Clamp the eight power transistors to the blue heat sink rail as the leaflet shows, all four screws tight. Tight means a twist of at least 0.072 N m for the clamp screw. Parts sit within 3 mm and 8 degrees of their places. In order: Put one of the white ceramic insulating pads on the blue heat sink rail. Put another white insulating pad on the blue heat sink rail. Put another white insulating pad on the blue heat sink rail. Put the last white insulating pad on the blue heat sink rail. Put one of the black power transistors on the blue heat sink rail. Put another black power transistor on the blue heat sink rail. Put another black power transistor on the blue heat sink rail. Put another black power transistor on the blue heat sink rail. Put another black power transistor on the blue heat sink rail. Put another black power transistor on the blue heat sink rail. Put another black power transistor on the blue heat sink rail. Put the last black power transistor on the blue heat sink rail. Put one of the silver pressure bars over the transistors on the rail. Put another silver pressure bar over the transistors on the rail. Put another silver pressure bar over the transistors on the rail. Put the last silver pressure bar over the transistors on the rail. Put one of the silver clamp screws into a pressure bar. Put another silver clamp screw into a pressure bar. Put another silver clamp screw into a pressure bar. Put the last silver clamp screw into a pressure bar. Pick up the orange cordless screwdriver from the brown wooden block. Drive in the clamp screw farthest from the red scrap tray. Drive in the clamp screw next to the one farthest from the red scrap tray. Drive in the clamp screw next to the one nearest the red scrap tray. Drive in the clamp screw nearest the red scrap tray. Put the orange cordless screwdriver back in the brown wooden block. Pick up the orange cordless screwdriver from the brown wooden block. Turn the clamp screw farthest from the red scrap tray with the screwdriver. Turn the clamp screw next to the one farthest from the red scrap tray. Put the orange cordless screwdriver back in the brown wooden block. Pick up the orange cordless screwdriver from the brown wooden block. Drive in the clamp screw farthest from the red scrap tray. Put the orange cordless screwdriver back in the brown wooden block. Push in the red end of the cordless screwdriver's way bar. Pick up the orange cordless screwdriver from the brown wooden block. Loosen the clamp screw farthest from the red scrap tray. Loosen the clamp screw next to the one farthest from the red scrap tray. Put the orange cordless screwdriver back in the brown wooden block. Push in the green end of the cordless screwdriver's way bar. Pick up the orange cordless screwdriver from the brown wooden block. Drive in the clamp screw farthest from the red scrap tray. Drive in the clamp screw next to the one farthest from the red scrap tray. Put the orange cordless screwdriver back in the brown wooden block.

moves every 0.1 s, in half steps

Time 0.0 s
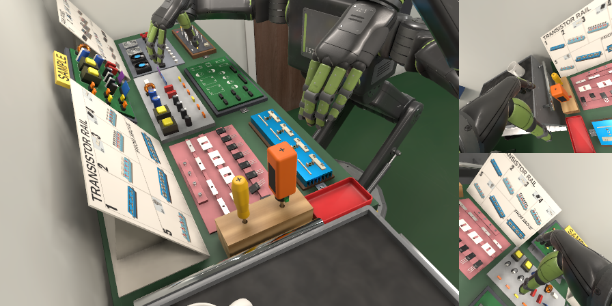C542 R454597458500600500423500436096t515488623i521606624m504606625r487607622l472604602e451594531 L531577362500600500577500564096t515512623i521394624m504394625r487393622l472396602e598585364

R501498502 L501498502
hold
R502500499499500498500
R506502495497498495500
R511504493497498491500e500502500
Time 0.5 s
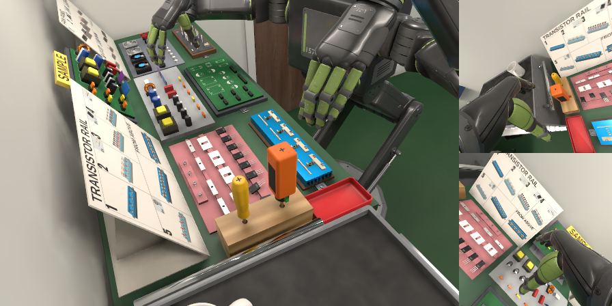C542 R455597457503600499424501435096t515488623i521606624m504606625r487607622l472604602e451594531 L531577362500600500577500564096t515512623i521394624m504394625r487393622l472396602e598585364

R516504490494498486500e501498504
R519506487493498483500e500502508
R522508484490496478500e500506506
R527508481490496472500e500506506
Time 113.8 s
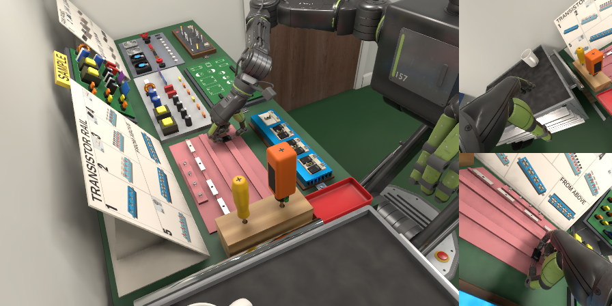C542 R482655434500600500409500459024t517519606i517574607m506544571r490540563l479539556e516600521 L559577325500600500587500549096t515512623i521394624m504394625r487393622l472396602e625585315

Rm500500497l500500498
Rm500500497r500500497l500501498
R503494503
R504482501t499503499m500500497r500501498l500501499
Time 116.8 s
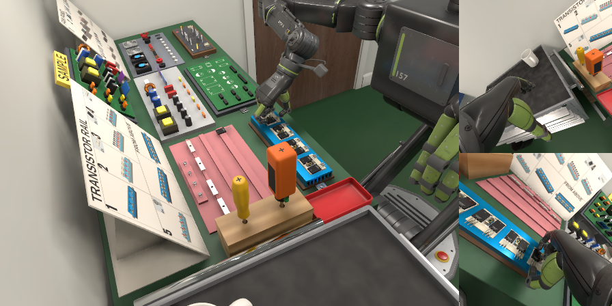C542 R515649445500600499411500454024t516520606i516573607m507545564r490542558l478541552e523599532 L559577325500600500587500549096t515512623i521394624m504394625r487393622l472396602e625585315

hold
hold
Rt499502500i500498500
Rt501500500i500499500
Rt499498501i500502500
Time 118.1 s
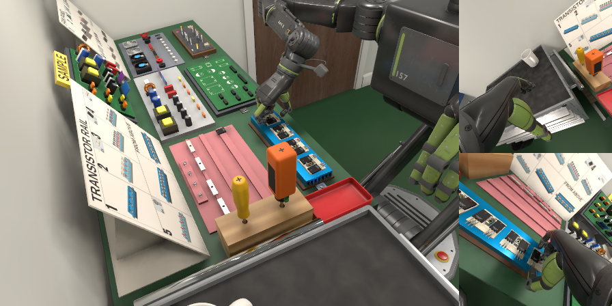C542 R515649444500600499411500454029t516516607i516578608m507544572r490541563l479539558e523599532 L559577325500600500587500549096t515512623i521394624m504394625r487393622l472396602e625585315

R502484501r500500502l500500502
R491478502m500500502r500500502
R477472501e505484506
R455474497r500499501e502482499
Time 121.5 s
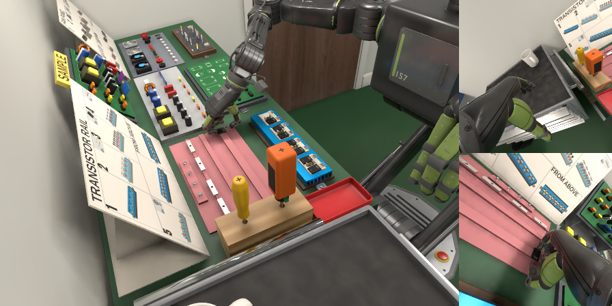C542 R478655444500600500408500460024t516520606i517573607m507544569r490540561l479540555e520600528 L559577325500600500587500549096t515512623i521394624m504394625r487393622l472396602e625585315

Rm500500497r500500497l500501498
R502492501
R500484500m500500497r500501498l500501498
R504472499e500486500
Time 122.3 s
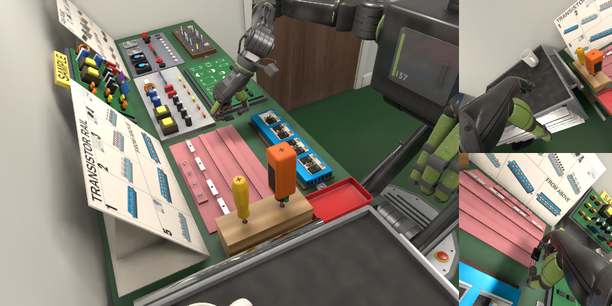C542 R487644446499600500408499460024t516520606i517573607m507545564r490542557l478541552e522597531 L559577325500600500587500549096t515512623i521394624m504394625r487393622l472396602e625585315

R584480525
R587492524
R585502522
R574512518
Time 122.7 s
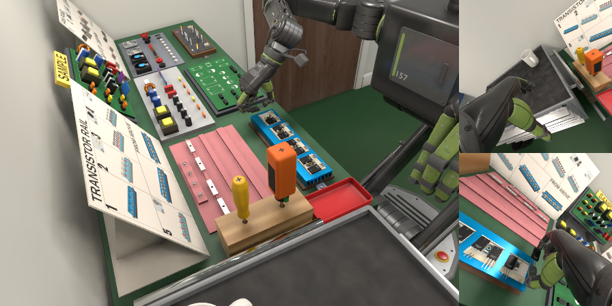C542 R505644451499600500409499459024t516520606i517573607m507545564r490542557l478541552e527597538 L559577325500600500587500549096t515512623i521394624m504394625r487393622l472396602e625585315

R554520514
R533518508501498498500
R513508504
R504502501
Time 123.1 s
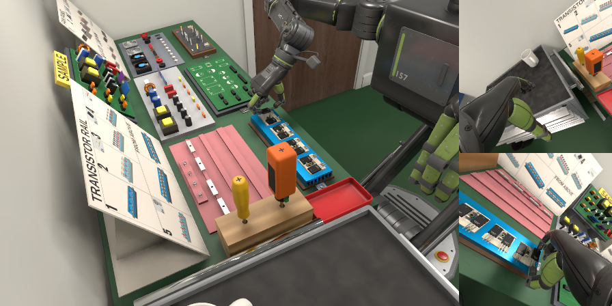C542 R511647452500600500409500459024t516520606i517573607m507545564r490542557l478541552e529598540 L559577325500600500587500549096t515512623i521394624m504394625r487393622l472396602e625585315

hold
hold
R499502502500502500500
R499506504
R501508504500502500500
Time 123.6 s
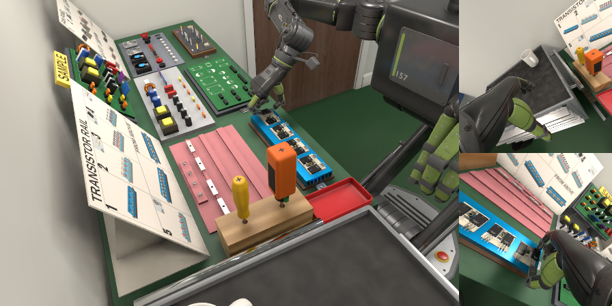C542 R511648453500600500409500460024t516520606i517573607m507545564r490542557l478541552e529598540 L559577325500600500587500549096t515512623i521394624m504394625r487393622l472396602e625585315

R501508502
R502506501
R502504501
R500502500
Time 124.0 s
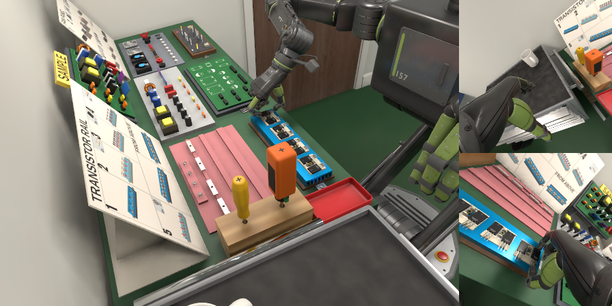C542 R511649453500600500408500460024t516520606i517573607m507545564r490542557l478541552e529599540 L559577325500600500587500549096t515512623i521394624m504394625r487393622l472396602e625585315

hold
hold
R502498501
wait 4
Rm500500501r500501500
R501496498t499500500i500500499m500499505r500500503l501499502
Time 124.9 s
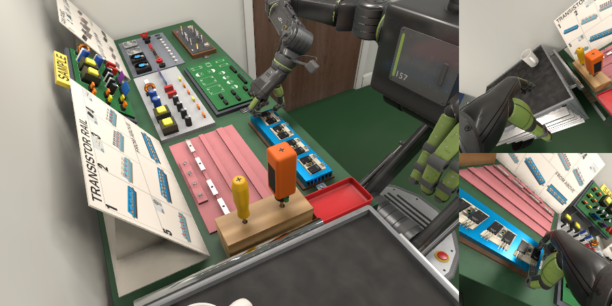C542 R511650453500600500408500460024t516520606i517573607m507544566r490542558l478541553e529599540 L559577325500600500587500549096t515512623i521394624m504394625r487393622l472396602e625585315

Rt499497500i500503500m500500506r500499504l501498506
Rt498496500i499504500m500500506r500498507l500499504
Rt499496501i499504501m500500506
Rt501497500r500500504l500500502
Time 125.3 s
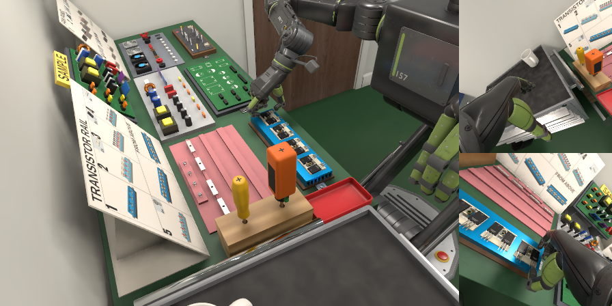C542 R511649453500600500408500460030t515516607i516578608m507544573r490540565l478539557e529599540 L559577325500600500587500549096t515512623i521394624m504394625r487393622l472396602e625585315

Rt501499500i500501500
hold
R502492501l500500501
R501484502
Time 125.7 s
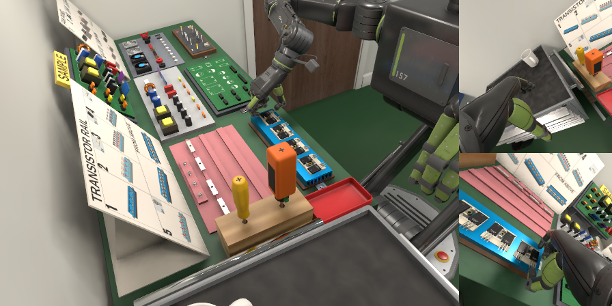C542 R511648453500600500408500460031t516515607i516578607m507544574r490541566l478539559e529599540 L559577325500600500587500549096t515512623i521394624m504394625r487393622l472396602e625585315

R492476498
R478468489500496500500
R467470484501488502500
R463478483501476504500e501488498
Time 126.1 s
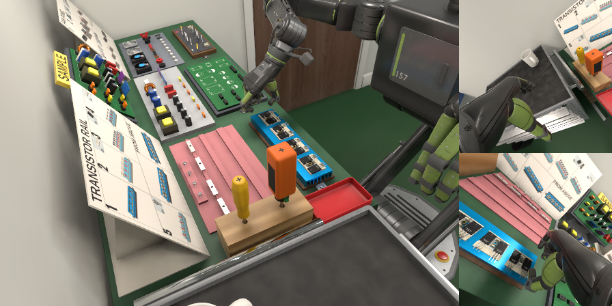C542 R505643450499600500411499454031t516515607i516578607m507544574r490541566l478539559e528597539 L559577325500600500587500549096t515512623i521394624m504394625r487393622l472396602e625585315

R464486481501466504500
R462490482501464504500
R463494483501464504500
R463492483501464504500
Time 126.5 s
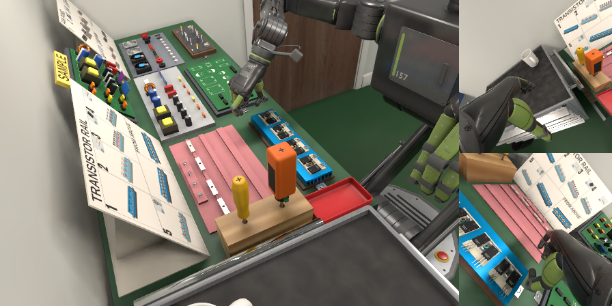C542 R496641446496600501430498429031t516515607i516578607m507544574r490541566l478539559e527596538 L559577325500600500587500549096t515512623i521394624m504394625r487393622l472396602e625585315

R462492482501464504500
R460492482501464504500
R459494483501466504500
R460494486501466504500
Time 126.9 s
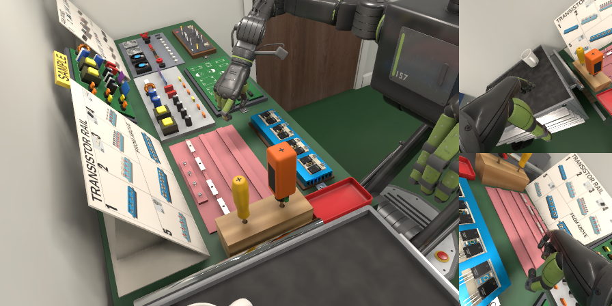C542 R487640442493600501448497415031t516515607i516578607m507544574r490541566l478539559e526596536 L559577325500600500587500549096t515512623i521394624m504394625r487393622l472396602e625585315

R462496487501464504500
R461498484502464507500
R459500483502464507500
R460500482501464504500
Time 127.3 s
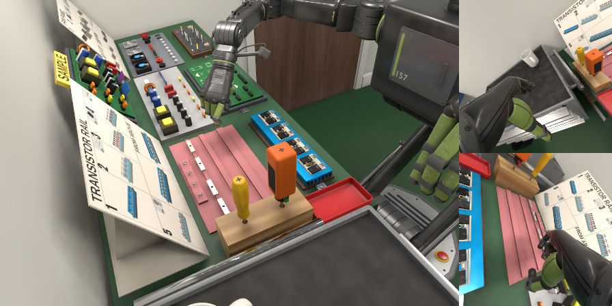C542 R478640438490599500473497404031t516515607i516578607m507544574r490541566l478539559e522597531 L559577325500600500587500549096t515512623i521394624m504394625r487393622l472396602e625585315

R462502480501464504500e478498462
R462504480501464504500
R462504482500464506500
R463506483502464507500
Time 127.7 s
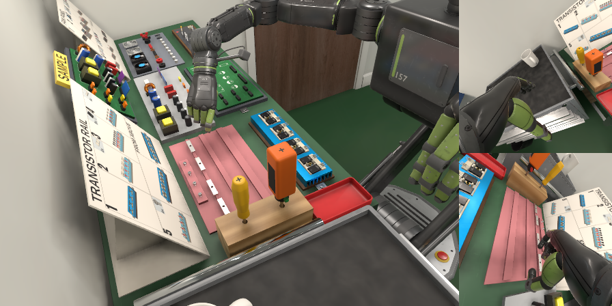C542 R469642434487599497500497400031t516515607i516578607m507544574r490541566l478539559e516597522 L559577325500600500587500549096t515512623i521394624m504394625r487393622l472396602e625585315

R463508483503464505500
R462508482501464504500
R461510484501464504500
R463514485503464505500
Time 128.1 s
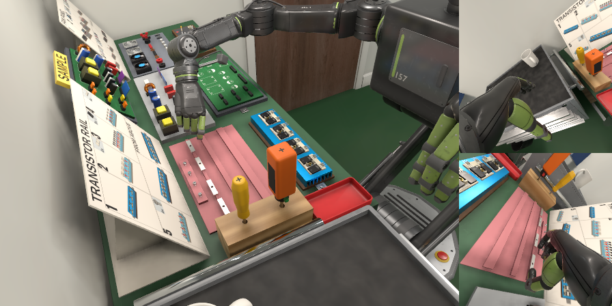C542 R460644430486599494528499404031t516515607i516578607m507544574r490541566l478539559e511600509 L559577325500600500587500549096t515512623i521394624m504394625r487393622l472396602e625585315

R471520487503470505500
R478526489501480504500
R485522493499490502500
R494510498
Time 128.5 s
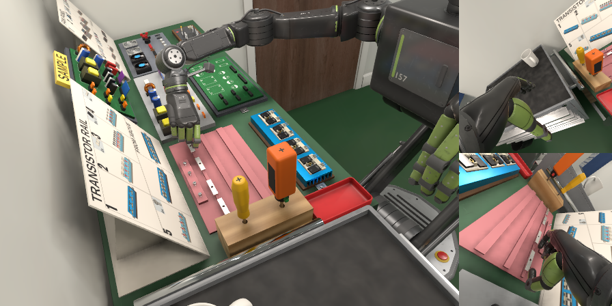C542 R456649428485599493540499408031t516515607i516578607m507544574r490541566l478539559e509603497 L559577325500600500587500549096t515512623i521394624m504394625r487393622l472396602e625585315

hold
hold
hold
R498502501501498502500t499497503i499503504
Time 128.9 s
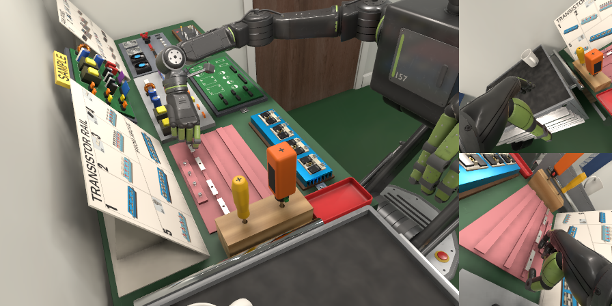C542 R455649428484599493540500408031t516515607i516578608m507544574r490541566l478539559e509603497 L559577325500600500587500549096t515512623i521394624m504394625r487393622l472396602e625585315

R496508501
R500512500
R502512501
R502514501
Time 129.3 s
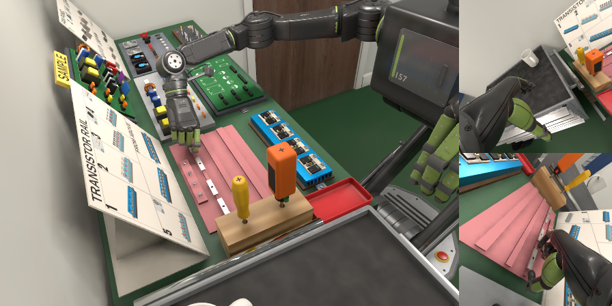C542 R455652428484598493541500409035t515513610i515581611m507544574r490541566l478539559e509604496 L559577325500600500587500549096t515512623i521394624m504394625r487393622l472396602e625585315

R500514500
R502508501
R502502501
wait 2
Rt501505497i501495497
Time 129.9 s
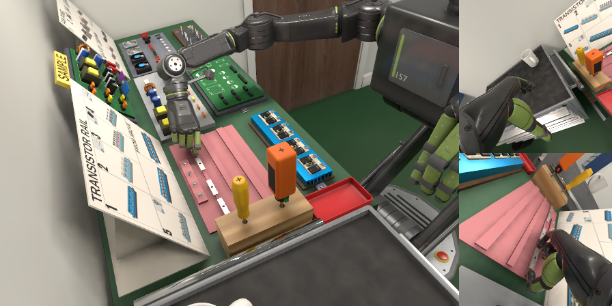C542 R455654428484598493541500409035t515513610i515581611m507544574r490541566l478539559e509605496 L559577325500600500587500549096t515512623i521394624m504394625r487393622l472396602e625585315

hold
Rt501504497
Rt500501500i500500501
Rt500502501i500497501m500500497r500500497l501500498
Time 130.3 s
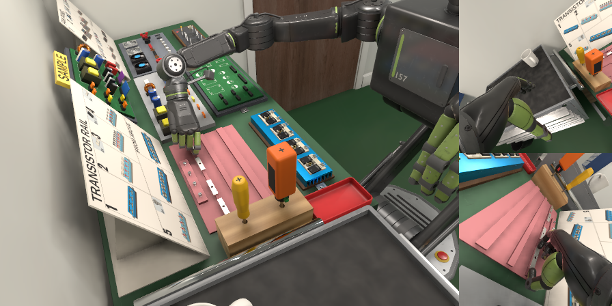C542 R455654428484598493541500409030t516516607i516578609m507544574r490541566l478539559e509605496 L559577325500600500587500549096t515512623i521394624m504394625r487393622l472396602e625585315

Ri500497500
Rt500503500m500500497r500500497l501500497
Rm500500497r500500497
Ri500497499m500500497l500500498
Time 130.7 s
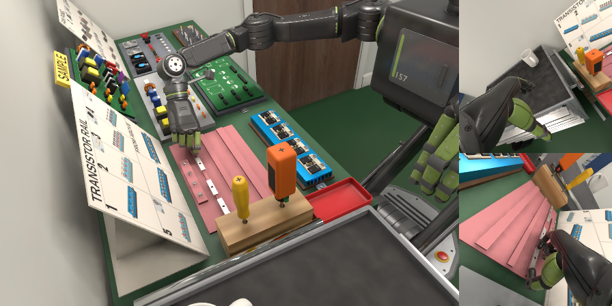C542 R455654428484598493541500409029t516517608i516577609m507544570r490540562l479539556e509605496 L559577325500600500587500549096t515512623i521394624m504394625r487393622l472396602e625585315

Rm500500497r500500497l500500498
Rm500500497r500500497l500501498
R502496501e499490498
R500488500m500500497r499501498l500501498
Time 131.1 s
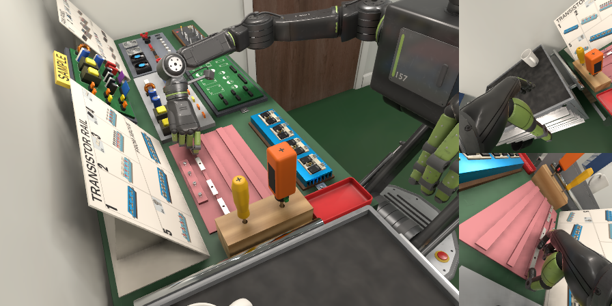C542 R455654428484598493541501409029t516516608i516577609m507544566r490540559l479540554e509605496 L559576325500600500587500549096t515512623i521394624m504394625r487393622l472396602e625585315

R500482500
R504480501
R510470503r500501499l500501500
R519456508
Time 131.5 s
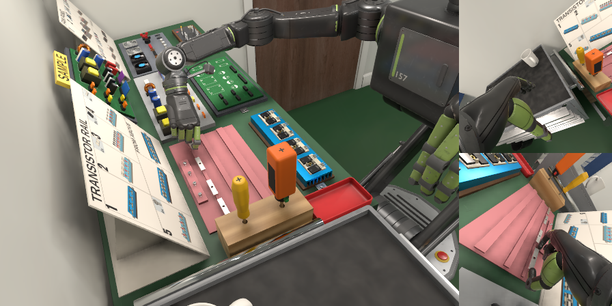C542 R456649428484598493541500409029t516516608i516577609m507544564r490542558l478541552e509602497 L559577325500600500587500549096t515512623i521394624m504394625r487393622l472396602e625585315

R536448513
R558448522501500498500
R575458529502500494500
R586470532502500494500e524484574
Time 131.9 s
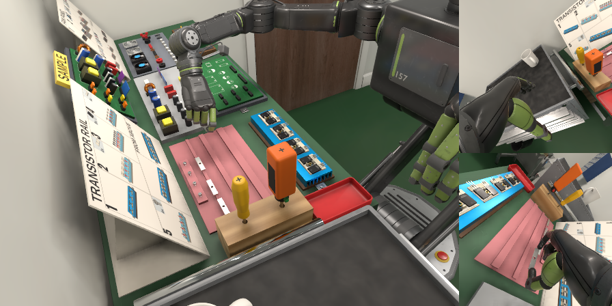C542 R469639433485599494541501409029t516517608i516577609m507544564r490542557l478541552e512599510 L559577325500600500587500549096t515512623i521394624m504394625r487393622l472396602e625585315

R592484534502500494500
R593490537502500494500
R595496537502500494500
R598502536502500494500
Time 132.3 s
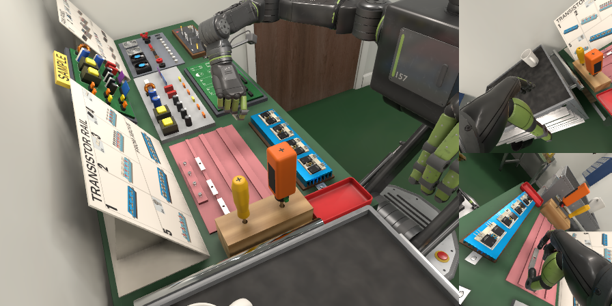C542 R490637440488599495540501409029t516516608i516577609m507544564r490542557l478541552e519598526 L559577325500600500587500549096t515512623i521394624m504394625r487393622l472396602e625585315

R598510536502500494500
R595516533502500494500
R577522528e533500541
R551528519501500496500
